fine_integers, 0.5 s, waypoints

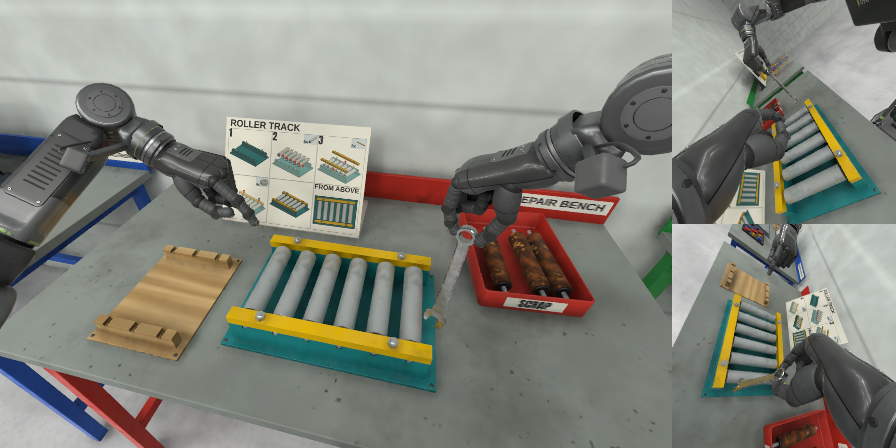R 462 -90 297, 6 0 -100, 44 90 3, 10, tips 16 30 124, 16 64 125, 7 45 63, -10 43 56, -22 42 51. L 474 290 255, 0 -26 -97, 0 97 -26, 0, tips 32 -78 95, 28 -109 121, 5 -40 64, -10 -38 59, -22 -37 55. Base. Camera 103 19 577, 76 16 -62, 20 -98 -1
46204,-9013,29734,7039,30037,197,956,1638,2992,12425,1566,6401,12516,651,4495,6281,-1003,4333,5618,-2165,4200,5126,47377,28959,25464,44,-31137,4144,0,3243,-7815,9470,2843,-10944,12139,539,-4033,6393,-986,-3782,5889,-2195,-3721,5472,0,0,0

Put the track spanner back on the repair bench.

47737,-17316,28567,4804,30004,273,0,1645,4393,11926,1667,5001,12116,648,4504,6284,-1025,4270,5547,-2193,4191,5171,47382,28958,25434,44,-31135,4130,0,3229,-7801,9432,2827,-10904,12153,541,-4031,6402,-974,-3716,5839,-2149,-3733,5499,-1,-20,0
